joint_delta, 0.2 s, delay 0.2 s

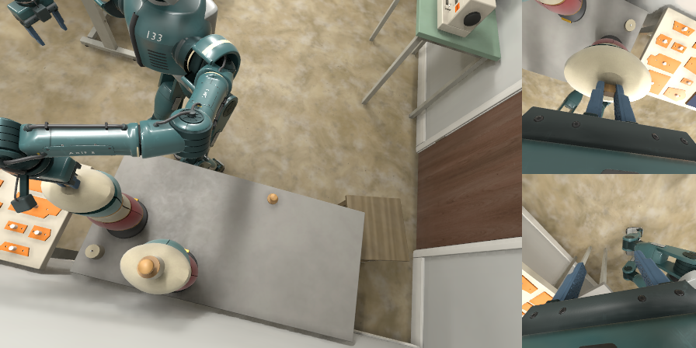R joints 116 85 -97 138 -74 101 -44, 281 -309 1047, 0 0 -100, -99 -15 0, 79. L joints 122 35 -105 71 113 -103 71, 525 237 1174, -1 1 -100, 59 -81 -1, 17. Torso joints 397. Base. Camera 432 630 1835, -35 -13 -93, -67 72 15

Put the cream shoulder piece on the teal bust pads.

L492509500518495512508483
